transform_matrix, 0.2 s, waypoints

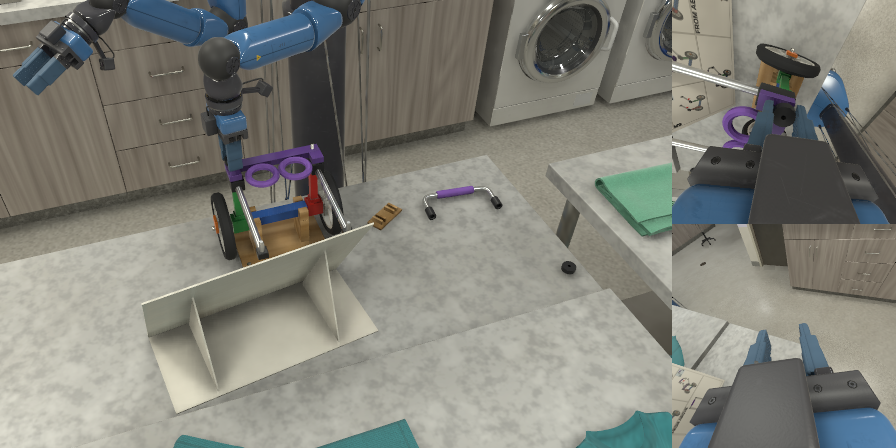R 412 -581 415, 61 -67 -43, -74 -67 0, 40. L 485 -215 260, -1 -1 -100, -93 -36 1, 29. Base. Camera 1556 -111 1062, -73 7 -68, 10 100 0
right matrix: 0.285 -0.743 0.606 0.412 -0.315 -0.669 -0.673 -0.581 0.905 0.001 -0.425 0.415; gripper: 0.040
left matrix: 0.362 -0.932 -0.007 0.485 -0.932 -0.362 -0.006 -0.215 0.003 0.009 -1.000 0.260; gripper: 0.029
base: 0.000 0.000 0.000

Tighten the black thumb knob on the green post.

left matrix: 0.362 -0.932 -0.005 0.484 -0.932 -0.362 -0.003 -0.215 0.001 0.006 -1.000 0.260; gripper: 0.025
